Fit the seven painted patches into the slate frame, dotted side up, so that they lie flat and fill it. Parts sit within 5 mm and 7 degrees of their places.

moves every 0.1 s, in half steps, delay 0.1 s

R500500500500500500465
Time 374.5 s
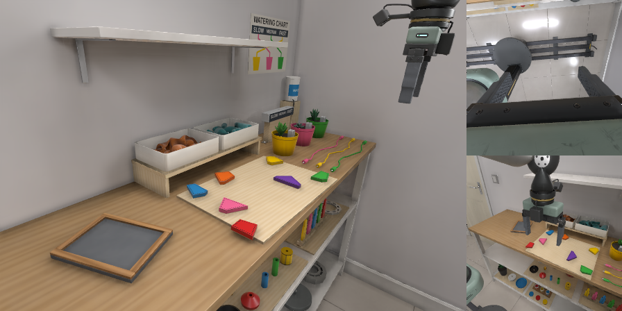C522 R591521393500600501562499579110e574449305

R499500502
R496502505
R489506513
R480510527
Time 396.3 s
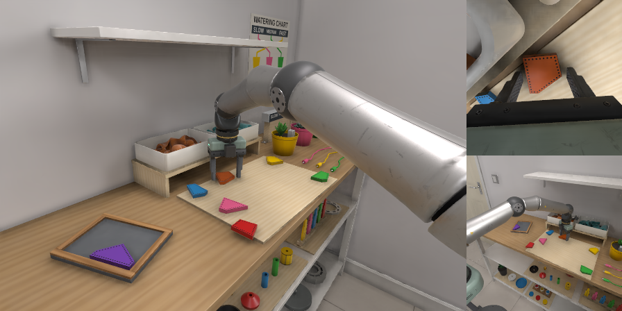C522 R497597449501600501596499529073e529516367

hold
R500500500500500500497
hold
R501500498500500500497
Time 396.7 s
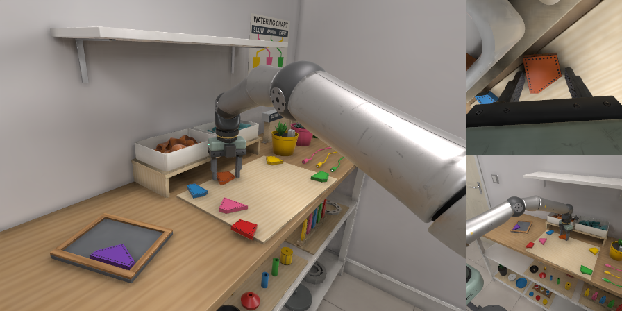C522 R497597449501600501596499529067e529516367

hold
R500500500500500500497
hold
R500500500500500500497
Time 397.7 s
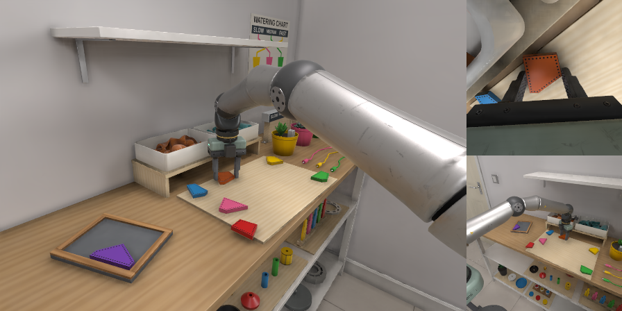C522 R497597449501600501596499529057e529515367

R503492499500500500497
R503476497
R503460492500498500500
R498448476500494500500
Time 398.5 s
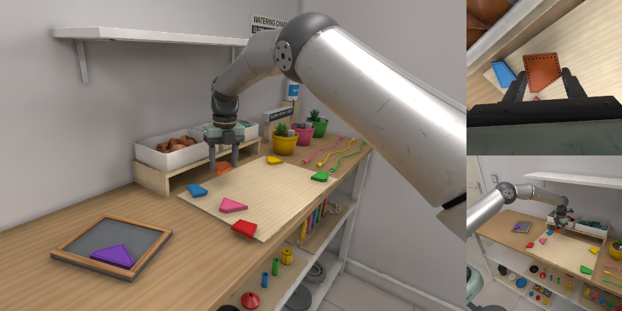C522 R494584438500600501592500539057e528499359

R458490414500476500500e479448444
R449494421498474499500
R444496430498472499500
R443500432500470500500
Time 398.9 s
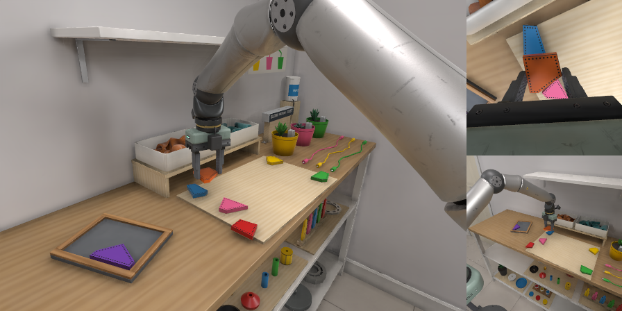C522 R482582418500600501581500559057e523486345

R439502431500468500500
R437502430498468499500
R437502430500470500500
R437502430500470500500
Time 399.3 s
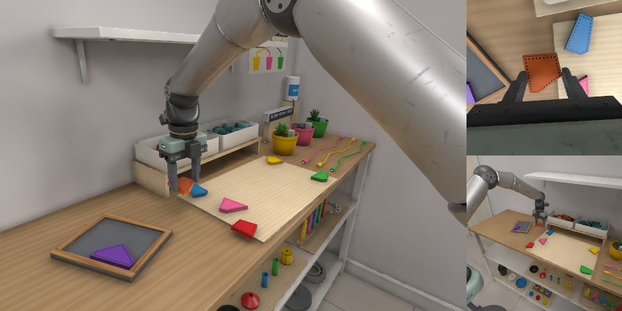C522 R468582402500600501564499577057e519483338

R437500432500470500500
R437500436500472500500
R434498439500476500500
R429502442500482500500
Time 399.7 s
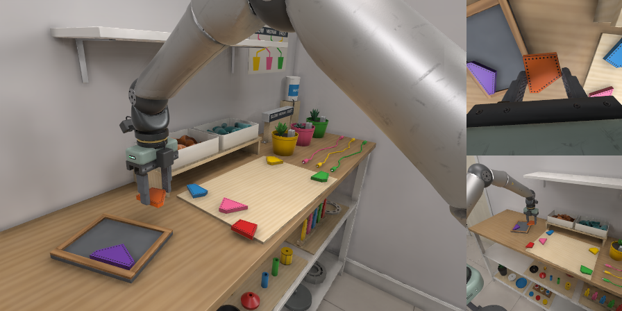C522 R454582387500600501546499589057e514483332

R424508443498484499500
R421508441500486500500
R424506444500486500500
R433514448500486500500
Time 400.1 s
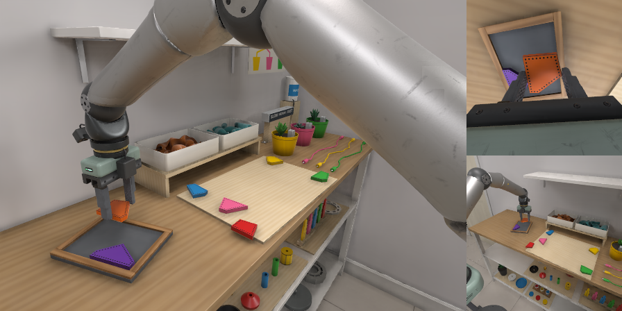C522 R437583374500600501535499593057e506489327

R445526456499490502500
R465534471499494502500
R487538487
R497528497
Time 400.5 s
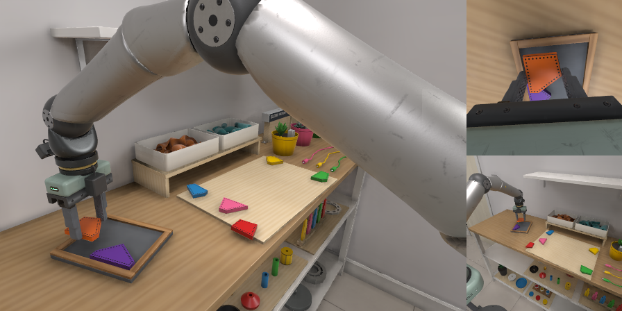C522 R429591367500600500530500595057e500495325

R500512500
hold
hold
hold
R499500502
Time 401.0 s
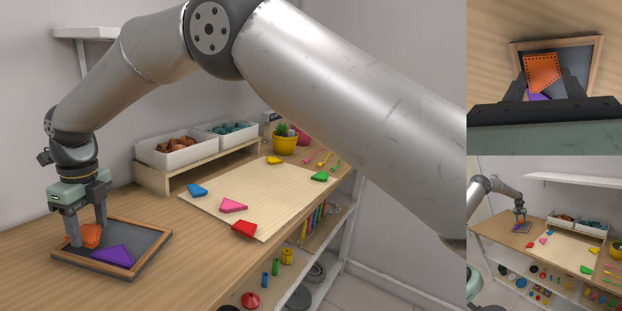C522 R429592367499600500530500595057e500495325

hold
R501502503
R502504501
R500506500
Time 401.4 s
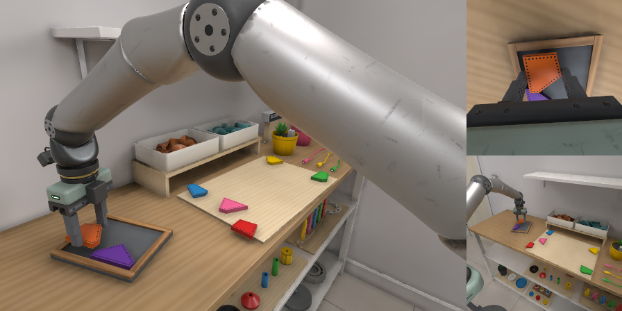C522 R429593368499600500531500595057e500496326

R498508499
R498508499
R498508499
R500508500
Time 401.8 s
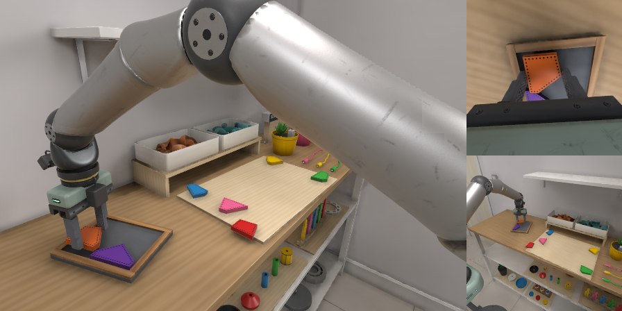C522 R429595367499600500531500595057e499497326

R501508498
R501506498
R501504498500498500500
R500504500
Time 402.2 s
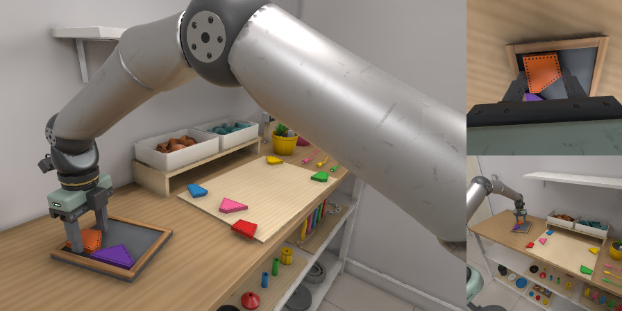C522 R429596367499600500530500595057e499497326

hold
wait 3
R500498500
R501498498
R501498498
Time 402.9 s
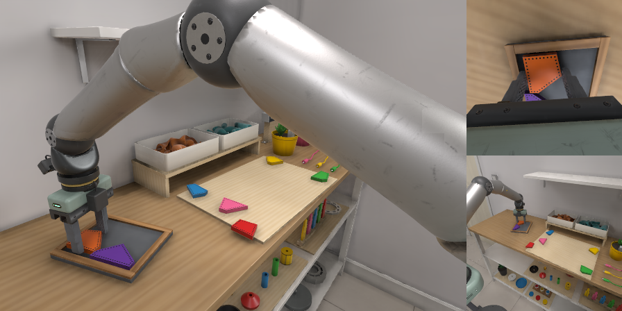C522 R429596367499600500530500595057e499497326

R499498497
R498500495
R498500495
R498498495500502500500
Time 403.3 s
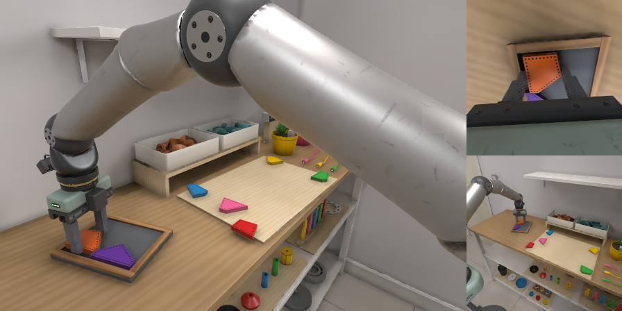C522 R428596366499600500530500596057e499497326

R498498493
R498500493
R498500495
hold
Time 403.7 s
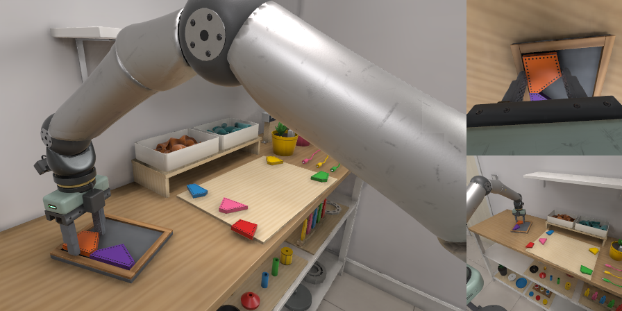C522 R428596365499600500531500595057e499497325

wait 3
R501500498
R499500497
hold
R500502500
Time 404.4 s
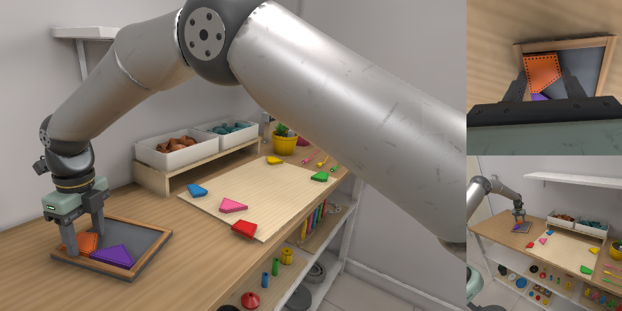C522 R428596365499600500530500595057e499497325

R500502500
hold
hold
R501500498
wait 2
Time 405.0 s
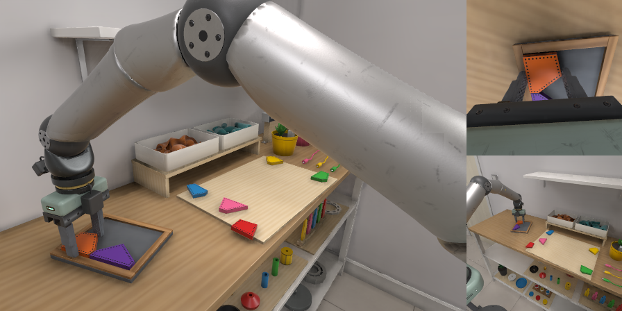C522 R428596364499600501530500595057e499497325

R498500499500500500511
hold
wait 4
R500498500
R500492500
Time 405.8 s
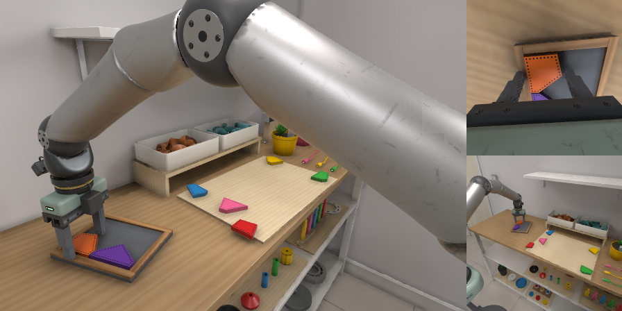C522 R427596364499600501530500595068e499497324

R501476503
R502458505
R510438508500502500500
R521426512500508500500
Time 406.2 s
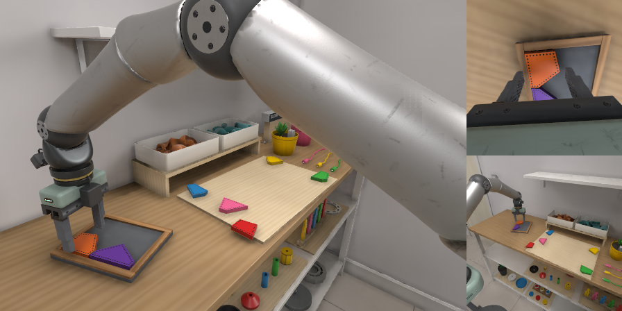C522 R428589365499600500531500595068e501492324

R543438527500518500500
R563460545500526500500
R574480550501530498500
R574494549501532498500e528472505
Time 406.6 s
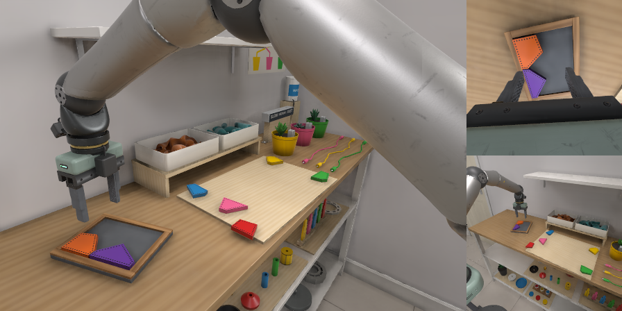C522 R437578371499600501542500591068e507485324

R574500549498534499500
R576500549500534500500
R580500550500532500500
R580500550500532500500
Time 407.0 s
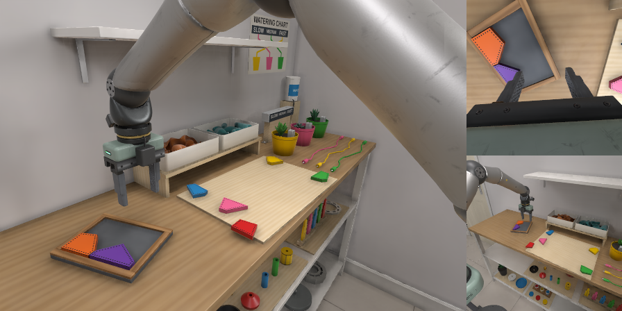C522 R456577383500600501566499575068e516478327

R579500552500534500500
R578500550500534500500
R581498549501532498500
R581496547500532500500
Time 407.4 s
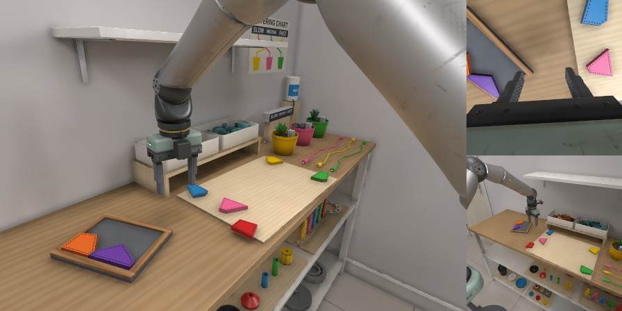C522 R474577395500600501583500555068e522475331

R583496547500532500500
R581500549500532500500
R576502549500534500500
R576502549500534500500
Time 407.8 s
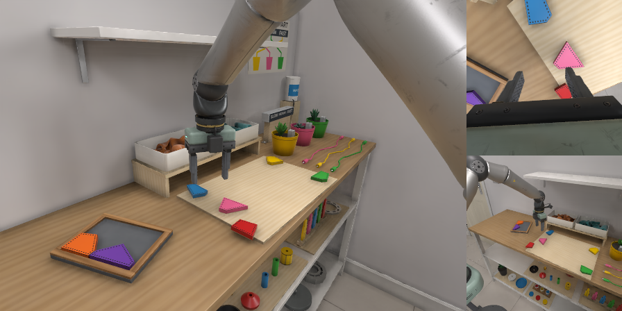C522 R492577406500600501595500532068e528474335

R580502550500532500500
R581502553500532500500
R580500550501532498500
R577498547499532497500
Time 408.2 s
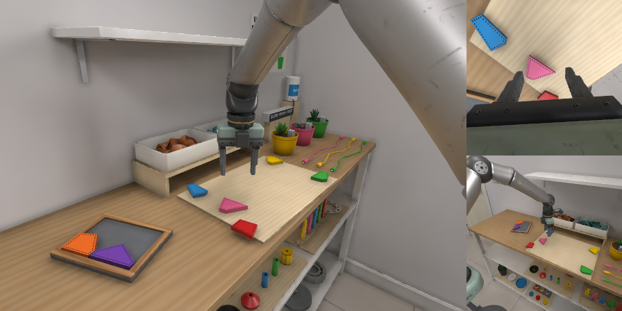C522 R510577418500600501600500507068e533475341

R577496547500534500500
R578498550500534500500
R578500550500532500500
R578500550500532500500e519520532
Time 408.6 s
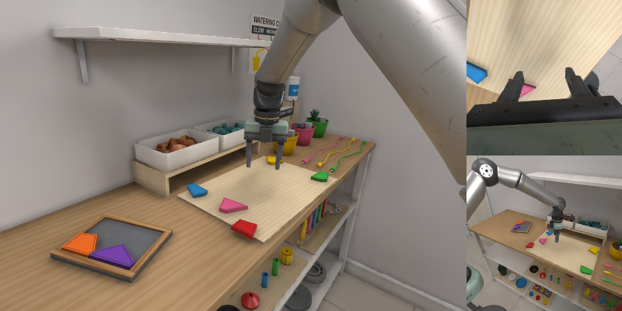C522 R525576427501600500599499484068e537477346

R579500546500532500500
R577500547500532500500
R575508547500530500500
R571518545502528501500
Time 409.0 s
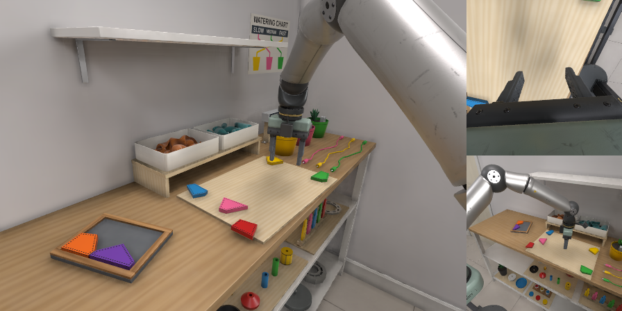C522 R545576439501600500591499458068e543484357

R574528542502526501500
R577534541501526498500
R574536536501524498500
R570534530500520500500
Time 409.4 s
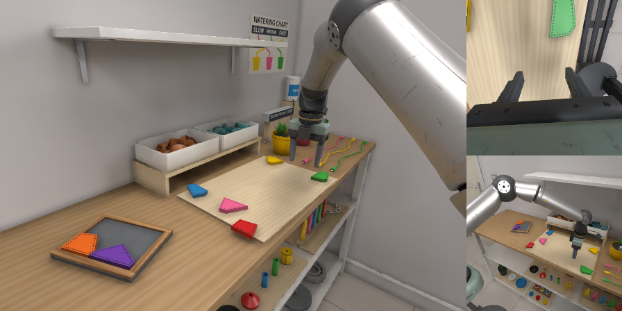C522 R562583449501600500580499440068e550493366

R559526524502516501500
R544520521502512501500
R525512513500508500500
R513508505
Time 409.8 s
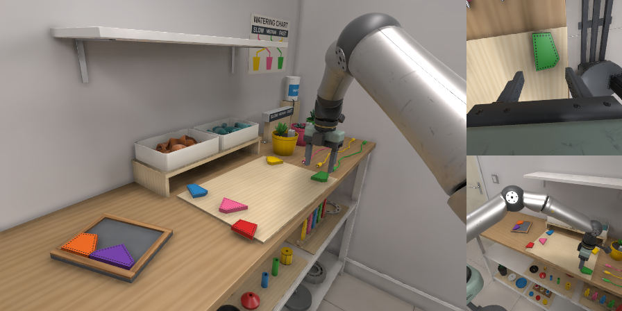C522 R573588454501600500572500431068e556499371

R504502501
hold
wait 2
R500500500
R502504501
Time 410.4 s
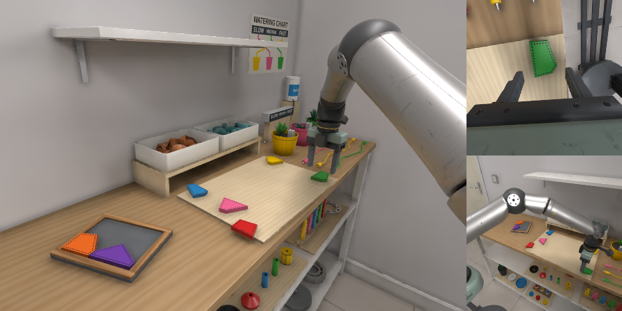C522 R574589454501600500572499431068e556499371

R502508501
R504512501
R504514501
R505518504
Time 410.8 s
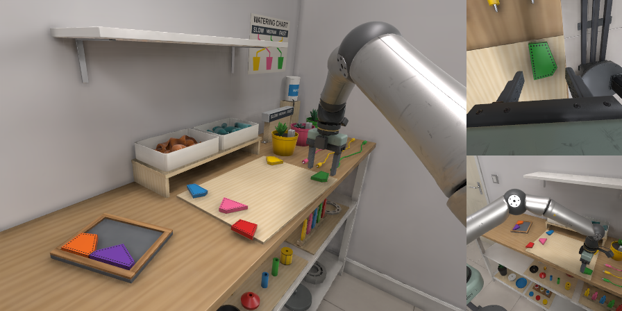C522 R575592454501600500572499431068e557501372

R503520503
R501520503
R499516502
R501514503
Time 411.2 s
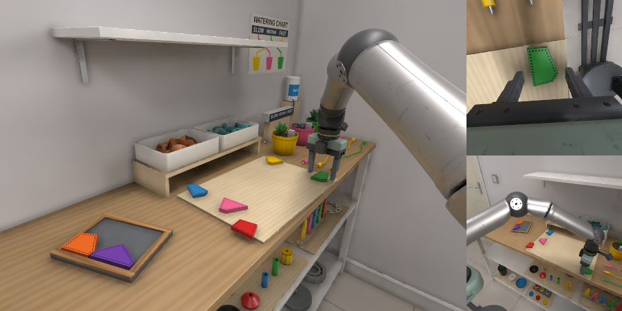C522 R576596455501600500572499431068e557503373

hold
R500504500
hold
hold
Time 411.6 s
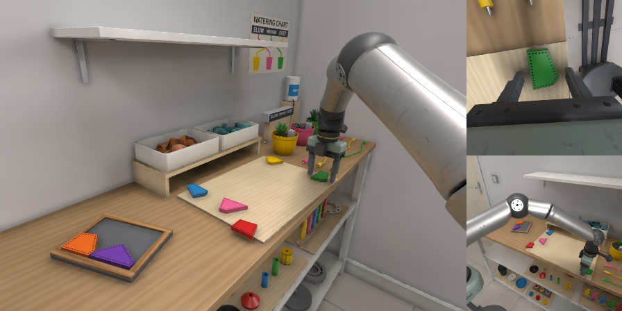C522 R576597455501600500572499431068e557504373

hold
R500500500500500500497
hold
R500500500500500500497
hold
